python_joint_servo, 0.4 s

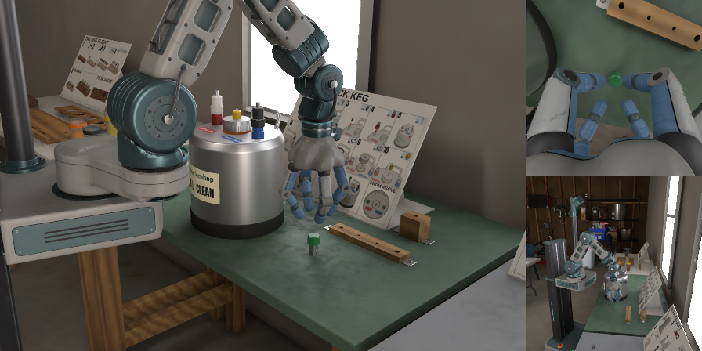R joints 63 -72 23 122 0 35 108, 465 -97 99, 1 0 -100, -16 -99 -1, 41, tips 0 -30 157, 30 0 158, 0 30 157, -30 0 157. Torso joints 593. Base. Camera -64 -1020 554, 39 86 -34, 91 -41 1
arm.servo_j([1.105, -1.258, 0.394, 2.126, -0.003, 0.608, 1.891])
arm.gripper.move(0.041)
arm.move_thumb(0.000, -0.030, 0.157)
arm.move_index(0.030, 0.000, 0.158)
arm.move_middle(0.000, 0.030, 0.157)
arm.move_ring(-0.030, 0.000, 0.157)
torso.move(0.593)
base.move(0.000, 0.000, 0.000)

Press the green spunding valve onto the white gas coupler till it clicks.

arm.servo_j([1.094, -1.246, 0.429, 2.118, 0.001, 0.594, 1.897])
base.move(0.000, 0.000, -0.001)
